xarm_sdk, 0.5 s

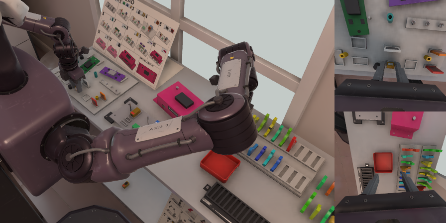R 524 -309 204, 0 0 -100, 99 13 0, 60. L 357 343 31, 0 0 -100, 1 -100 0, 28. Base. Camera -73 -594 1038, 46 44 -77, 69 -73 0
right.set_servo_cartesian([523.9, -309.2, 203.7, 179.9, -0.2, 97.6])
right.set_gripper_position(466)
left.set_servo_cartesian([357.3, 342.7, 31.0, -179.8, 0.0, 0.4])
left.set_gripper_position(216)
base.move(0.0, 0.0, 0.0)

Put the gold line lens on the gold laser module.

right.set_servo_cartesian([524.2, -309.3, 203.3, 179.9, -0.2, 97.6])
left.set_servo_cartesian([357.6, 342.7, 31.0, -179.8, 0.1, 0.4])
left.set_gripper_position(0)
base.move(-0.1, 0.2, 0.0)
